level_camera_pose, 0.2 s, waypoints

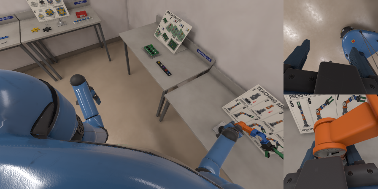R 664 812 233, 73 53 42, 50 0 -87, 55. L -350 727 396, 0 100 0, 94 0 -34, 94. Base. Camera 1681, 0 85 52, 100 0 0
R666703308573553542550500413055 L412682349500600500594500466094 B500500500

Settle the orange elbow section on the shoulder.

R666703308573553542550500413012
